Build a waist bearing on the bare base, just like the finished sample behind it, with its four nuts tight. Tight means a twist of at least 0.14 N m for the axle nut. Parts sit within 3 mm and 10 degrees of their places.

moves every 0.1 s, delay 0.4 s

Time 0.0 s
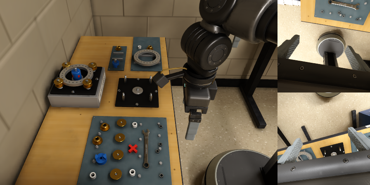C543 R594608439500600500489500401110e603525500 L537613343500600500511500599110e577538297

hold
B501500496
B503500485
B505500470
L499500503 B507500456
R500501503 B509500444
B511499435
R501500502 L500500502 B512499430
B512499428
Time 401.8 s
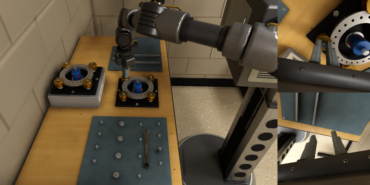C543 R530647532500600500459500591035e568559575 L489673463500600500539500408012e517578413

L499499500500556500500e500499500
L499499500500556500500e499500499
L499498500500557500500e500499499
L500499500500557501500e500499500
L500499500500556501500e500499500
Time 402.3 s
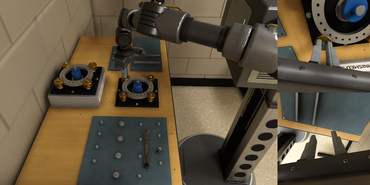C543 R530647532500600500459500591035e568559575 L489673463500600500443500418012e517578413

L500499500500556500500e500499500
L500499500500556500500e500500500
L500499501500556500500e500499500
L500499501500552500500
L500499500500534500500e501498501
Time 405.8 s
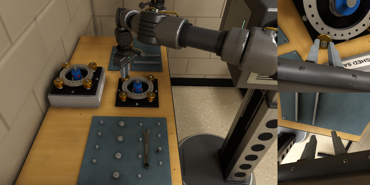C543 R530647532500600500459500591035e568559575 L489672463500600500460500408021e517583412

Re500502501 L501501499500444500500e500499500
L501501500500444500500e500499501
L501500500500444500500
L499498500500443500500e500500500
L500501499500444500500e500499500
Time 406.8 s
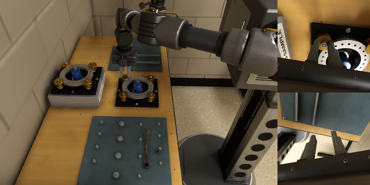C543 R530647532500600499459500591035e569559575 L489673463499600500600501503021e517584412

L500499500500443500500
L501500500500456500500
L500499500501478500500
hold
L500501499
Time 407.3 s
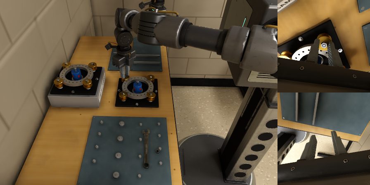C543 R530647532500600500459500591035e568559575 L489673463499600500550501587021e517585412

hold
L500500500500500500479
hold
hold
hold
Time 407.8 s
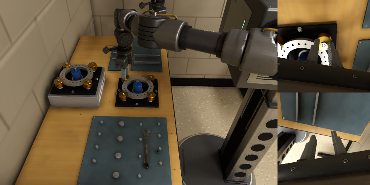C543 R530647532500600499459500591035e568558575 L489673463499600500532500595021e517586412

hold
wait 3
L500500500500522500500e501492503
Re499500500 L500500500499545500500
L500500500499556500500
L500500499499556500500
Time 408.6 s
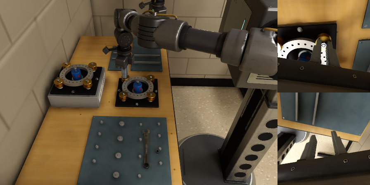C543 R530647532500600499459500591035e568558575 L489673463499600500532500595012e517586412

L500500499500556500500
L500500499500556500500
L500500499500556500500e501492502
L500500499499556501500e501495502
L499500499499555501500e500499501
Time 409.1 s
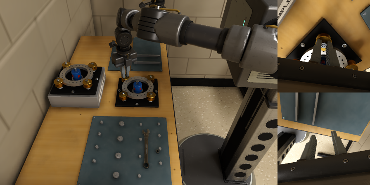C543 R530647532500600499459500591035e568558575 L489673463500600500594500533012e517580413

L499500499499556500500e500500500
Re500499500 L499500499500556500500e500500500
L499499499500557501500e500500500
Re497495500 L499499499500556501500e500500500
L499499499500556500500e500500500
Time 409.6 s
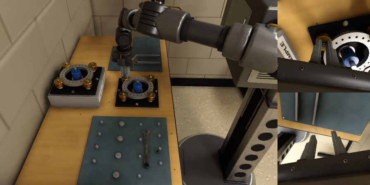C543 R530647532500600500459500591035e569560575 L489673463500600500579500438012e517578413

L499499500500556500500e500500500
L499499500500556501500e500499500
Re500498500 L499499500500556501500e500499501
L499499500500556501500e500498501
Re502503500 L499499500500556500500e500499500
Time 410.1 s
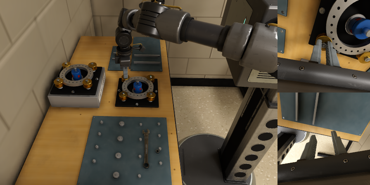C543 R530647532500600500459500591035e568559575 L489673463500600500489500401012e517578413

L499499501500556500500e500499500
L499499501500557501500e500500500
Re500499500 L499499501500556501500e500499500
L499499501500556500500e500500500
Re501503500 L499499501500556500500e500500499
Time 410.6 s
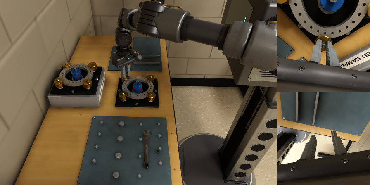C543 R530647532500600499459501591035e568558575 L489673462500600500410500456012e517578413

L500499501500557500500e500498500
L500499501500552500500
L500499501500534500500
hold
hold
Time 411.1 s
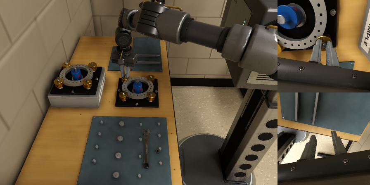C543 R530646532500600499459500591035e568558575 L489673462500600500415500552012e517578413

hold
L500499501501500500514
L500499501501500500509
hold
hold
L500500499500497500500
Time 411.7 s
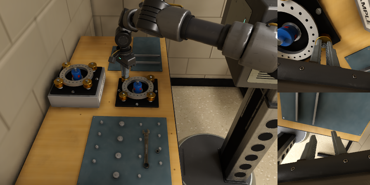C543 R530647532500600500459500591035e568558575 L489673463500600499434500575012e518576414

L500500499500481500500
L500500500500463500500
L501500500500453500500
L501500499500451500500
L501500499500451500500
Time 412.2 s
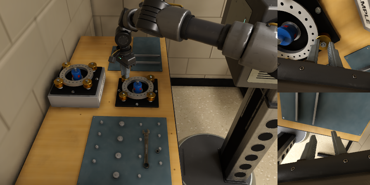C543 R530647532500600499459500591035e568558575 L489673463500600500431500573021e517577413

L500500500500451500500
L500500500500452500500
L500500500500452500500e500505499
L500500499500452500500e500500499
L500500499500452500500
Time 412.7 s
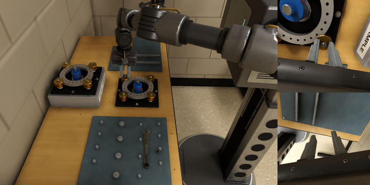C543 R530647532500600499459500591035e568558575 L489673463500600500400500497021e517583412

L500499500500451500500e500500500
Re500501500 L500501500500455500500e500499500
L500499500500472501500
L500500500500489500500
L501502499500498500500
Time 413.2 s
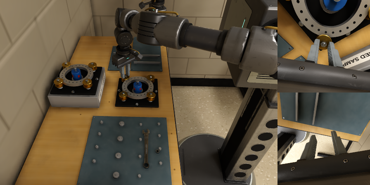C543 R530647532500600499459500591035e568559575 L489673463500600500438500422021e517584412

hold
hold
L500500500500500500479
hold
hold
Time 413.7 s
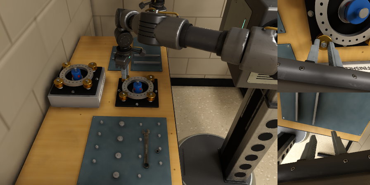C543 R530647532500600499459500591035e568558575 L489673463499600500468500405021e517584412

hold
hold
hold
hold
hold
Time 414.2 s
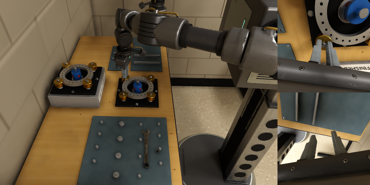C543 R530647532500600499459500591035e568558575 L489673463499600500468500405012e517584412

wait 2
L500500500500512500500
L500500500500524500500
L500500500500529500500
L500500500500529500500
L500500500500529500500
L500500500500528500500
L500500500500520500500
L500500500500510500500
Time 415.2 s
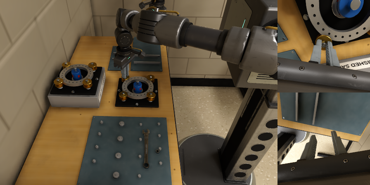C543 R530647532500600499459500591035e568558575 L489673463500600500440500420012e517582412

L500500500500505500500
L500500500500505500500
L500500500500505500500
L500500500500504500500
L500500500500504500500
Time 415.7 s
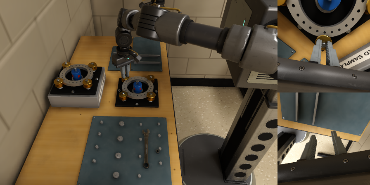C543 R530647532500600499459500591035e568558575 L489673463500600500417500444012e517580413

L500500500500504500500
L500500500500505500500
L500500500500505500500
L500500500500505500500
L500500500500504500500
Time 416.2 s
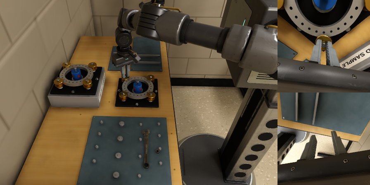C543 R530647532500600499459500591035e568558575 L489673463500600500413500450012e517580413

L500500500500504500500
L500500500500505500500
L500500500500505500500
L500500500500505500500
L500500500500505500500
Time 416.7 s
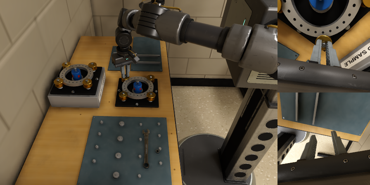C543 R530647532500600499459500591035e568558575 L489673463500600500410500457012e517579413

L500500500500504500500
L500500500500504500500
L500500500500505500500
L500500500500505500500
L500500500500505500500
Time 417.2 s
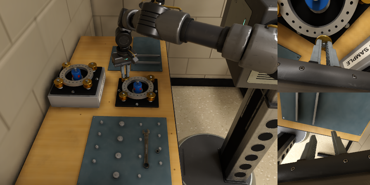C543 R530647532500600499459500591035e568558575 L489673463500600500407500464012e517579413

L500500500500505500500
L500500500500505500500e500503499
L500500500500504500500
L500500500500504500500
L500500500500505500500
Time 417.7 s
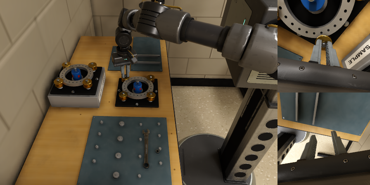C543 R530647532500600499459500591035e568558575 L489673463500600500404500471012e517578413

L500500500500505500500
L500500500500505500500
L500500500500505500500
L500500500500505500500
L500500500500498500500
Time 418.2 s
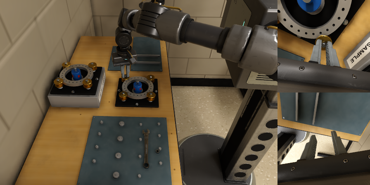C543 R530647532500600499459500591035e568559575 L489673463500600500403500477012e517579413

L500500500500497500500
hold
hold
hold
L500500500500505500500
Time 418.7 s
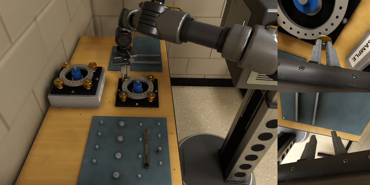C543 R530647532500600499459500591035e568559575 L489673463500600500402500480012e517579413

L500500500500510500500
L500500500500512500500e499503499
L500500500500512500500
L500500500500508500500
hold
hold
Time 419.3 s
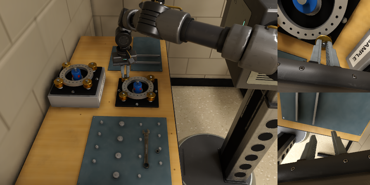C543 R530647532500600499459500591035e569559575 L489673463500600500401500488012e517579413

hold
L500500500500501500514
L500500500500501500512
hold
hold
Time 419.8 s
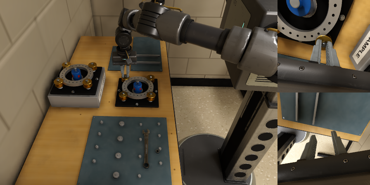C543 R530647532500600499459500591035e569560575 L489673463500600500400500497012e517579413

hold
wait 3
L500493500500492500500
L500485499500484500500
L500481498500481500500
L501481497500481500500
